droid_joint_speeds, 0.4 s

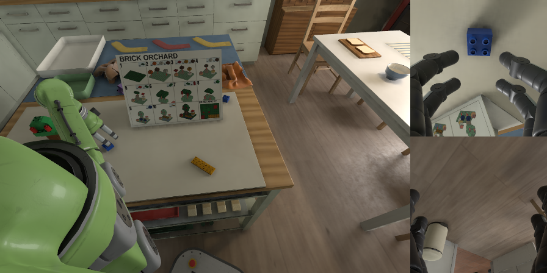R joints 75 -19 49 84 127 130 72, 157 -589 818, -6 -20 -98, 96 -27 0, 126, tips 18 -74 147, 18 74 147, -18 74 147, -18 -74 147. L joints 59 -6 84 34 64 -138 -106, 361 574 925, 20 -5 -98, 22 97 0, 44, tips 18 30 146, 18 -30 147, -18 -30 147, -18 30 146. Torso joints 673. Base. Head 24 52. Camera 100 30 1513, 56 25 -79, 40 -92 0

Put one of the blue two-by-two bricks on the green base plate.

[0.00, 0.00, 0.00, 0.00, 0.00, 0.00, 0.00, 0.00, 0.000, 0.000, 0.000, 0.000, 0.000, 0.000, 0.000, 0.000, 0.000, 0.000, 0.000, 0.000, 0.00, -0.02, -0.07, 0.05, -0.05, 0.07, -0.06, 0.65, 0.000, 0.000, 0.000, 0.000, 0.000, 0.000, 0.000, 0.000, 0.000, 0.000, 0.000, 0.000, 0.000, 0.000, 0.000, 0.000, 0.00, 0.00]
